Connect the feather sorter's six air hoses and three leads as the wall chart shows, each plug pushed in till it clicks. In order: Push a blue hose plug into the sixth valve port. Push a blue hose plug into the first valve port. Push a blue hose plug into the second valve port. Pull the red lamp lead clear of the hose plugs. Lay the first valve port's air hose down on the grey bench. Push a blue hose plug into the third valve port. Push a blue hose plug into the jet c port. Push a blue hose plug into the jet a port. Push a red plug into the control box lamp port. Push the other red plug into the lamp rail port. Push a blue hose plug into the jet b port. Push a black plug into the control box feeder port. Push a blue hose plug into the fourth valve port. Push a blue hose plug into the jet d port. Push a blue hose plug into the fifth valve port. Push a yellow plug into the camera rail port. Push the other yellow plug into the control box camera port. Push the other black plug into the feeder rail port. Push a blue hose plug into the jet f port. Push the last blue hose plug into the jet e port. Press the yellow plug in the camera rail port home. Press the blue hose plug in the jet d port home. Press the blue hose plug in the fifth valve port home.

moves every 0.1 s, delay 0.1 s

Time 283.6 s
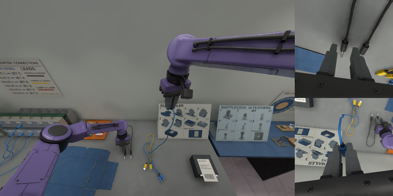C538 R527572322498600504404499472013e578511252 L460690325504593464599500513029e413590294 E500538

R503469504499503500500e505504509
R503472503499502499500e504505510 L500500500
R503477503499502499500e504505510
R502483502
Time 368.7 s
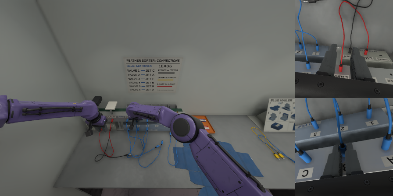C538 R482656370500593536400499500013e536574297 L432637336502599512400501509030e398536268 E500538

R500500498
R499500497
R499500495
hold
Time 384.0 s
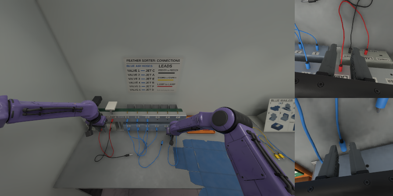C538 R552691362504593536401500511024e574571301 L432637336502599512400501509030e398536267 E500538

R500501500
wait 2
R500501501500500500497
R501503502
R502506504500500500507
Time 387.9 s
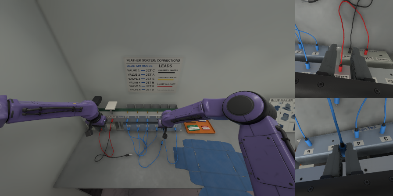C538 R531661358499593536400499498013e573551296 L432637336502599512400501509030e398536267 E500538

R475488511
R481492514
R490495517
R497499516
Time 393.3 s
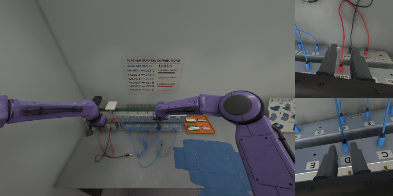C538 R524649365498593536400499498028e570551296 L432637336502599512400501509030e398536267 E500538

R527487461497496499500e530475480
R531492462497495499500
R533495464496495499500
R535497466495495499504
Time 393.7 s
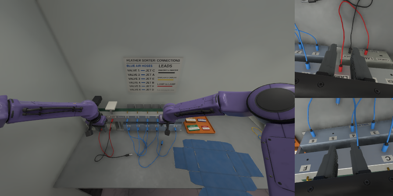C538 R533644351497594534400500492028e580541289 L432637336502599512400501509030e398536267 E500538

R537498467495495499500e540494478
R539498468495494499500
R539498468495494499500
R539499470496494499500
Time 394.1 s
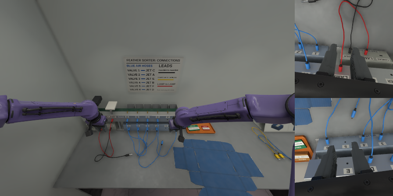C538 R547643340496596529401500486032e594537281 L432637336502599512400501509030e398536267 E500538

R535500473496495499500
R530501477496496499500e531506477
R524501482497497499503
R518501487498497500500
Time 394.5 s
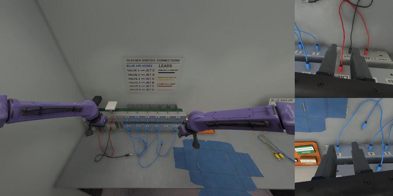C538 R559643331495597524402500480032e607538272 L432637336502599512400501509030e398536267 E500538

R510500493499498500496
R504500497
hold
R500500500499500499505
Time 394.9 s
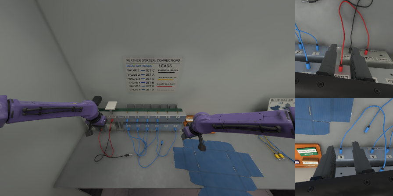C538 R563643328494597523403499477035e612539268 L432637336502599512400501509030e398536267 E500538

hold
R500500500500500500514
hold
R500500499500500500496
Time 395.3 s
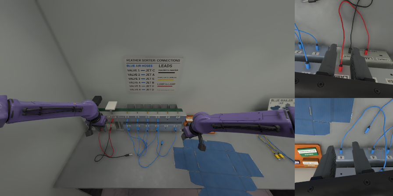C538 R563643328495597522403500477044e612539268 L432637336502599512400501509030e398536267 E500538

R500500500500500500500
hold
hold
B499500498
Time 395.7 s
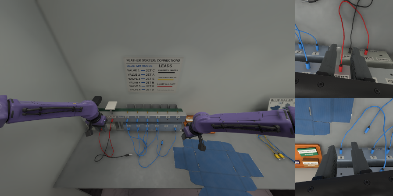C538 R563643328495597522403500477030e612539268 L432637336502599512400501509030e398536267 E500538

B494500491
B488500481
B481501470
R502498496 L502498497 B474501461
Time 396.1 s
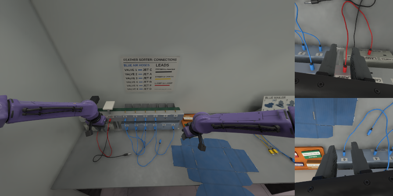C538 R563643328495597522403500477030e612539269 L432637336502599511400501509030e398536266 E500538

L502498498 B468501453
B463502446
L500499499 B459502436
R500500499 B455503430
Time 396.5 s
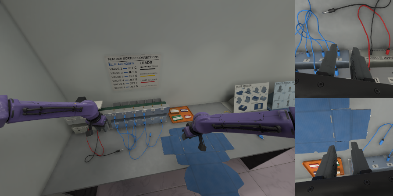C538 R563643328495597522403500477030e610539272 L432637336502599512400501509030e397536266 E500538

L501499499 B452503425
R501499498500501500500 L501499499 B449504420
B447504418
B446504417
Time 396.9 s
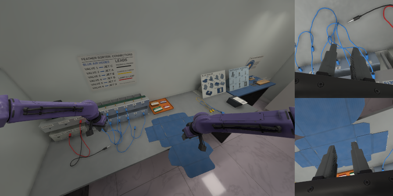C538 R563643328495597522402500478030e610539273 L432637336502599512400501509030e396536266 E500538

B446504417
B447504417
R499500500 B448504420
B451504425
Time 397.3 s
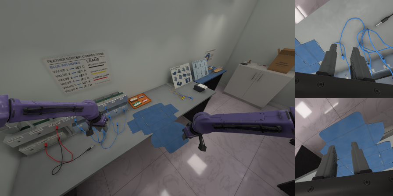C538 R563643328495597522402500478030e610539273 L432637336502599512400501509030e397536267 E500538

B455503430
B459503437
B463502444
R498500502 L498501501 B469502452
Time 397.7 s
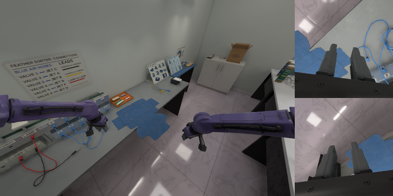C538 R563643328495597522402500478030e610539272 L432637336502599512400501509030e397536267 E500538

B475502461
B481501471
R499501502 B487501481
R498501502500499500500 L498501501 B494501490
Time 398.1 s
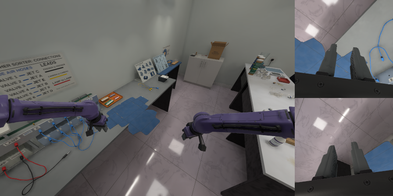C538 R563643328495597523402500478030e611539269 L432637336502599512400501509030e398536268 E500538

B500501491
L498501501 B504501483
L500501501 B508501467
L502500501 B511500452
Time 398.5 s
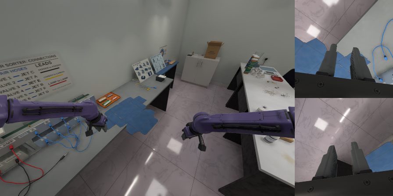C538 R563643328495597523403500477030e612539269 L432637336502599512400501509030e399536266 E500538

R503500500 B513500441
L503500501 B515500432
R502500499 B517499425
R500500499500501500500 B519499419
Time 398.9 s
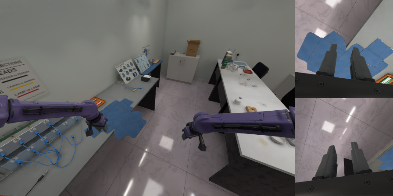C538 R563643328494597523403500477030e610539269 L432637336502599512400501509030e397536264 E500538

L501500501 B519499417
B519499417
B518499419
R501500499 B517499425
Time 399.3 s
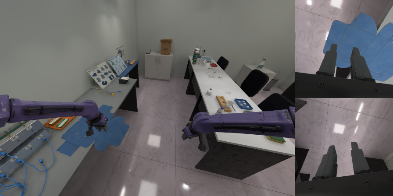C538 R563643328495597522402500478030e611539269 L432637336502599512400501509030e397536263 E500538

B515499433
B513499444
L498500499 B511500457
R498499500 L498500498 B507500471
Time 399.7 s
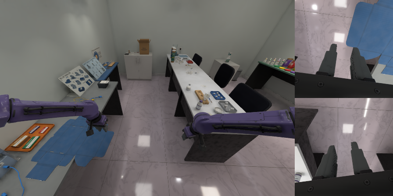C538 R563643328494597522402499478030e611539268 L432637336502599512400501509030e398536265 E500538

B504500485
R498499500500499500500 L498499498 B503500496
B508500502
B514500502
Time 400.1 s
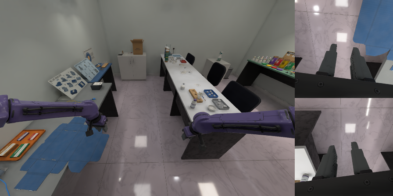C538 R563643328494597522403499478030e612539268 L432637336502599512400501509030e398536267 E500538

B521500500
B527500498
B533500497
B539500497
